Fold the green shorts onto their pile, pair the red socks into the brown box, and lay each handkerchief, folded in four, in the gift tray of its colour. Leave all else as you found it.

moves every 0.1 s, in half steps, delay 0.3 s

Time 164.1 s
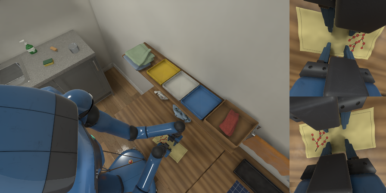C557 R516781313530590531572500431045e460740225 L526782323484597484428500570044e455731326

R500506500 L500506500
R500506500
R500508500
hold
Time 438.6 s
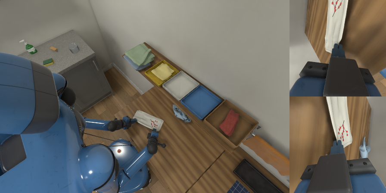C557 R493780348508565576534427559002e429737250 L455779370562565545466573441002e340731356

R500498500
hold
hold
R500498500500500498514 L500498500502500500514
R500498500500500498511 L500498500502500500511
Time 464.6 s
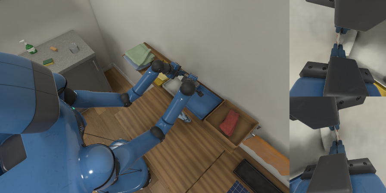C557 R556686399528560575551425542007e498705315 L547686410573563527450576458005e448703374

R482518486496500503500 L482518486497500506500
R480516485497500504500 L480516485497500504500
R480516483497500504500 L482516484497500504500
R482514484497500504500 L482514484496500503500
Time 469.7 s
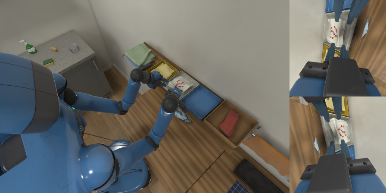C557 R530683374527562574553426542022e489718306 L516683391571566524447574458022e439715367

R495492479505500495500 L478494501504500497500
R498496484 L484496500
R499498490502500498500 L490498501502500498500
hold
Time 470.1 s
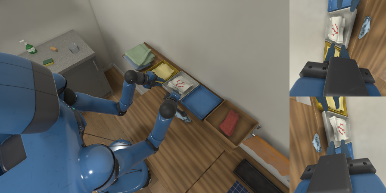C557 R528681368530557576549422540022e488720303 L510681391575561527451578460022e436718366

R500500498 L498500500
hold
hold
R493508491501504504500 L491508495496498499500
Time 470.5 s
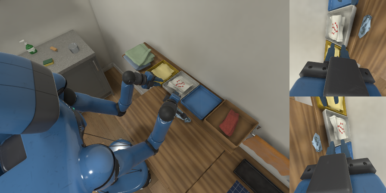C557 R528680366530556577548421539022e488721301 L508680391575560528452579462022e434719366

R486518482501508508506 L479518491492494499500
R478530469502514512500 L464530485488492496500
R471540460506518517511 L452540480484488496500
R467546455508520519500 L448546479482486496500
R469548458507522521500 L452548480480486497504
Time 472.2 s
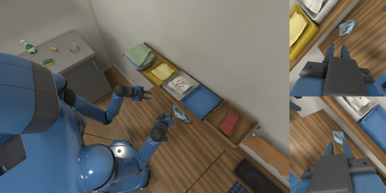C557 R517708348530561574591458497033e462738277 L489709383570568521484544412026e406735358

R495530493509514523500 L496532497474482497500
R495530491509514523500 L496536497474482497500
R495530491507512525500 L496538497474482497500
R495532491507512523504 L498544498474482499500
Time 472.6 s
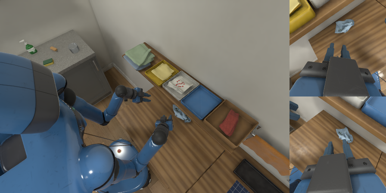C557 R516715346526562574596476486033e458739273 L488716383569570517498525403026e400737357

R493540489508506517500 L502558500480490501500
R491546489507500511500 L508568503488500502500
R491548489505496505500 L515578506494508503500
R489544489504492501500 L523582511497512504500
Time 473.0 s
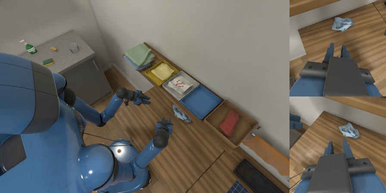C557 R515722344522562575597495476033e452740269 L487725382569572512512505401026e394739355

R489542491502492498500 L528582516499512504500
R491538491502492498503 L536578519501512504500
R491534491504492499500 L542572522501512504500
R491530493504492499500 L549564523501514504500
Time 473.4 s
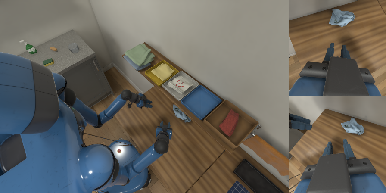C557 R513732342517560578598501478037e444740264 L491741384567574505508499400026e389739354

R491524495502494500500 L559554526501512504500
R493518495500496500500 L565546527501512504500
R495514495500496500500 L571540527501510504500
R494512497502496500500 L575532528500510502500
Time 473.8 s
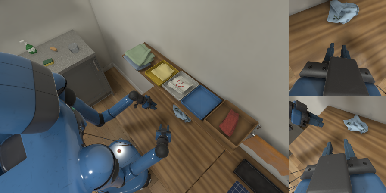C557 R511740340513557581599500484040e438740261 L500758388564576498498499400026e394739356

R494510497 L579526526500510502500
R496508497500498500500 L579520524502508502500
R498504498500496500500 L576512524502508502500
R498502498 L570506523502506502500
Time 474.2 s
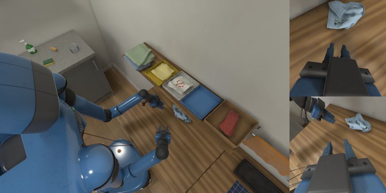C557 R510743339510557582599500487040e436739261 L515768394562578493490499400026e408734363

L554502519502504502500
L537498511502504500500
L517496506
R498498500
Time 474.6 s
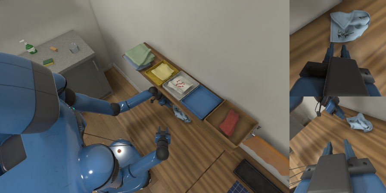C557 R509745338509556582599500489040e435739261 L531772400560579490485499401026e424725371

hold
hold
L504502499
L506504499
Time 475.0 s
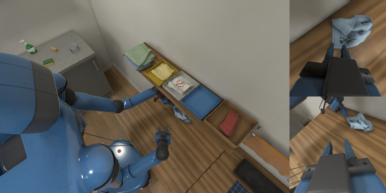C557 R509745338509556582599500489040e435739261 L536772401559580489483500401026e429721373

L508508499
L510510497500500502500
L510514497
L512516498
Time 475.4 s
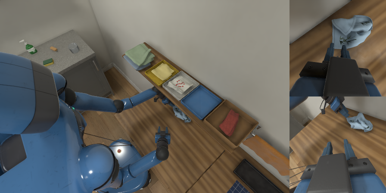C557 R509744338509556582599500489040e435739261 L537772401559580490483500401026e430721373

L510518499
L508520499502502502500
L508520499
L506516499500500500500
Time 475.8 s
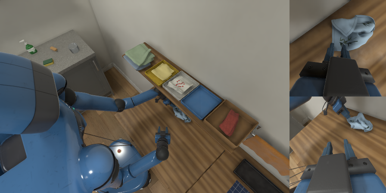C557 R509744338509556582599500489040e435739261 L539775401559580489483499401026e433718374

L502512500
L502508500
hold
hold
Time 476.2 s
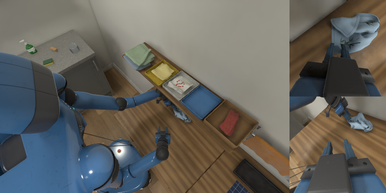C557 R509744338509556582599500489040e435739261 L541780401558581489482500402026e436715375

hold
L500504500
L500508500
L500508500
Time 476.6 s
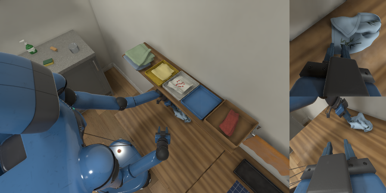C557 R509744338509556582599500489040e435739261 L541781401558581489482500402026e436715375

L498508500
L498508500
hold
hold
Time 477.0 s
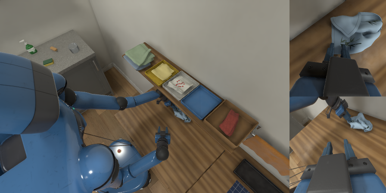C557 R509744338509556582599500489040e435739261 L542782401558580489482500402026e437714375

hold
L498506500500500502495
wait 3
L498508500
hold
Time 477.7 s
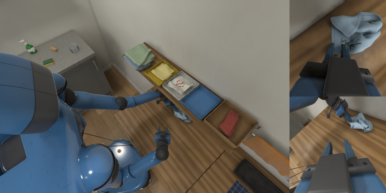C557 R509744338509556582599500489040e435739261 L542782401558581489482500402026e437714375

L498506500500500502494
hold
hold
hold
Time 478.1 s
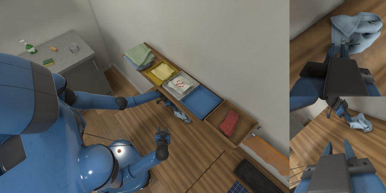C557 R509744338509556582599500489040e435739261 L542782401558580489482500402016e437714375

L498508498500500500494
hold
L498506498
hold
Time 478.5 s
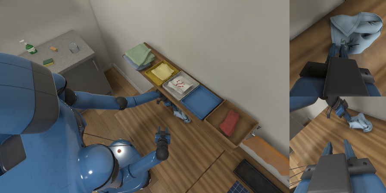C557 R509744338509556582599500489040e435739261 L542782401558581489482500402011e437714375

L498506500500500502497
hold
L498508498
hold
L496506497500500502495
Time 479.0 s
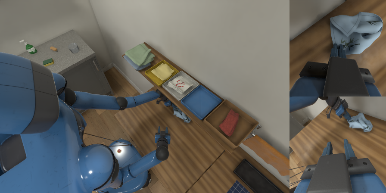C557 R509744338509556582599500489040e435739261 L542782401559580490483500402006e437714375

hold
hold
L498508500
hold
hold
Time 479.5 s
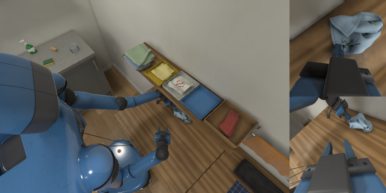C557 R509744338509556582599500489040e435739261 L542782401558581490483500402000e437714375

L498506498
hold
hold
L498508500
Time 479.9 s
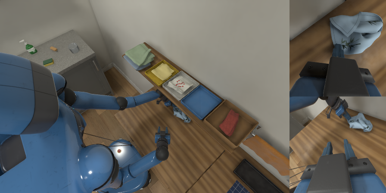C557 R509744338509556582599500489040e435739261 L542782401558581490483500402000e437714375

hold
L498506500
hold
hold
hold
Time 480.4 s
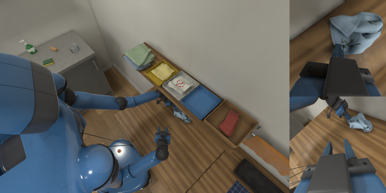C557 R509744338509556582599500489040e435739261 L542782401558581490483500402000e437714375

hold
hold
hold
L498508498
hold
L498506500
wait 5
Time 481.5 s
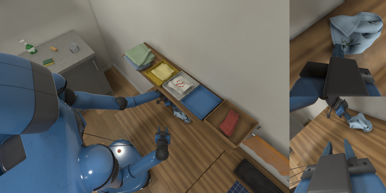C557 R509744338509556582599500489040e435739261 L542782401558581490483500402000e437714375

L498508500
hold
hold
L498506498
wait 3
L498508500
hold
L498506500
hold
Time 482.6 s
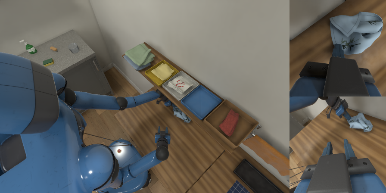C557 R509744338509556582599500489040e435739261 L542782401558581490483500402000e437714375

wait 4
L498508500
hold
hold
L498506498
hold
hold
hold
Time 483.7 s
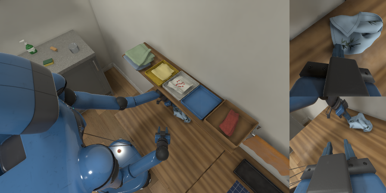C557 R509744338509556582599500489040e435739261 L542782401558581490483500402000e437714375

L498508500
hold
hold
L498506500
hold
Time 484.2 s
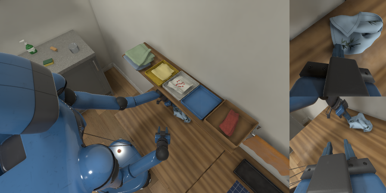C557 R509744338509556582599500489040e435739261 L542782401558581490483500402000e437714375

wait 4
L498508498
hold
hold
L500502500
L498500500500500500507
L498496500
L498490500500500500510
L498484500
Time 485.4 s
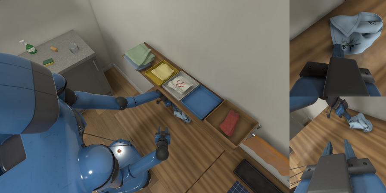C557 R509744338509556582599500489040e435739261 L542782401558581490483500402000e437714375

L498482500500500500515
L501486494
L502492488500500500510
L502496484
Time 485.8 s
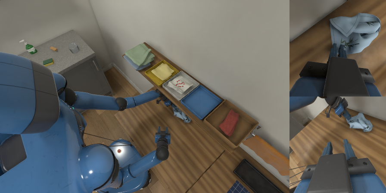C557 R509744338509556582599500489040e435739261 L541780401558581490483500402016e436716375

L502498484500500500503
L502502488
L501510494
L500514498
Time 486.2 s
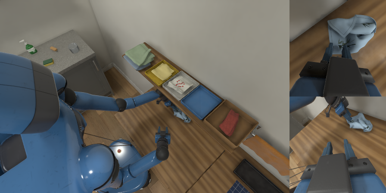C557 R509744338509556582599500489040e435739261 L542778398558581490483500402036e435717373

L500512500
L500510500
L500506500
hold
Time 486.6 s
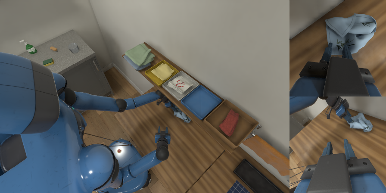C557 R509744338509556582599500489040e435739261 L542780397558581490483500402035e435717373

hold
hold
L498504500
L498510500
L500512500
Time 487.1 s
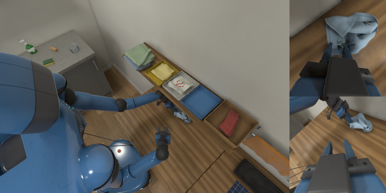C557 R509744338509556582599500489040e435739261 L542781397558581490483500402035e435716373

L498514500
L498512500
hold
hold
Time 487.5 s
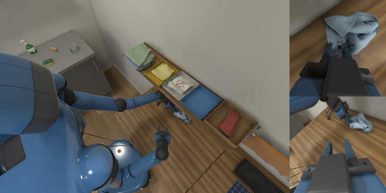C557 R509744338509556582599500489040e435739261 L542782397559580490483500402036e436716373

hold
L498510500
hold
L500510500500500502496
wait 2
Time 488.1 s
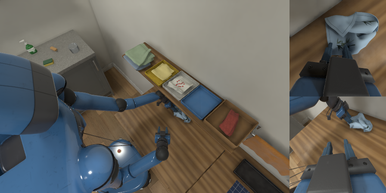C557 R509744338509556582599500489040e435739261 L542782397559580490483500402036e436716373

hold
L498510500500500502495
hold
hold
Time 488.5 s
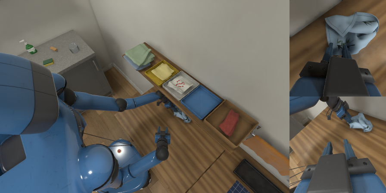C557 R509744338509556582599500489040e435739261 L542782397559580490483500402032e436716373

hold
L498510498500500502495
hold
hold
hold
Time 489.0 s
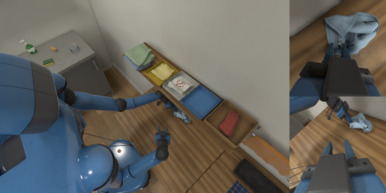C557 R509744338509556582599500489040e435739261 L542782397559580490483500402023e436716373

L498510500498500502495
hold
L498512500500500502500
L498510498
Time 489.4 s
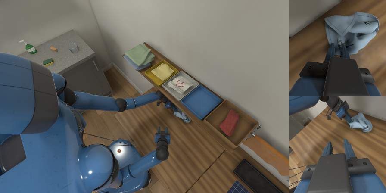C557 R509744338509556582599500489040e435739261 L542782397559580490483500401018e436716373

L498510498500500502496
hold
L496510499500500502497
hold
L498510498500500502497
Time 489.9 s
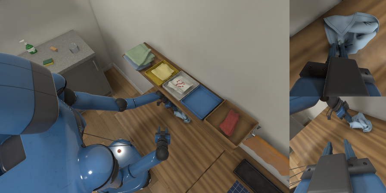C557 R509744338509556582599500489040e435739261 L542782397559580490483500401015e436716373

hold
hold
hold
L498512498500500502497
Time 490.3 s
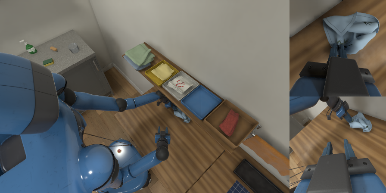C557 R509744338509556582599500489040e435739261 L542782397559580490483500401011e436716373

L496510497500500502497
L496510497
hold
hold
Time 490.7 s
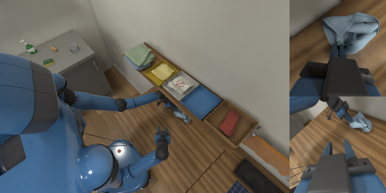C557 R509744338509556582599500489040e435739261 L542782397559580490483500401007e436716373

hold
hold
L498512500
hold
L498510498
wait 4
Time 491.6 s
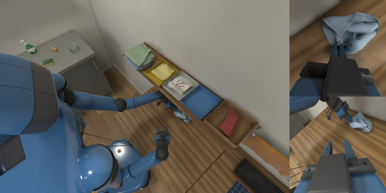C557 R509744338509556582599500489040e435739261 L542782397559580490483500401007e436716373

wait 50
L496496499500498500500
L488488498498498500500
L480472497498494500495
L471458494498490500500
L455454488499486496500
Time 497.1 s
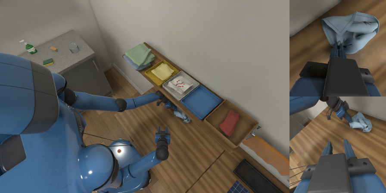C557 R509744338509556582599500489040e435739261 L541782397559580490484500401006e435717373

L445460487499484494500
L440468484501484494500
L440470484501484496500
L438472482499484496500
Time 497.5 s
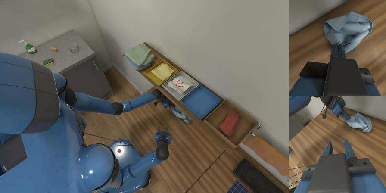C557 R509744338509556582599500489040e435739261 L535774396560580494491499400004e426725369

L438472480499484494500
L442466480501482494500
L446460479501482496500
L450454479501482496500
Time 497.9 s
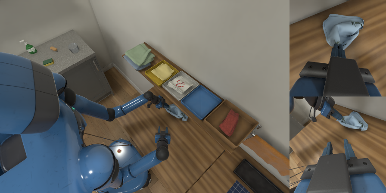C557 R509744338508556582599500489040e435739261 L521767392563577501503499400004e411733362

L454452480501482496500
L456448480500482498500
L458446480500482498500
L462442483501482496500
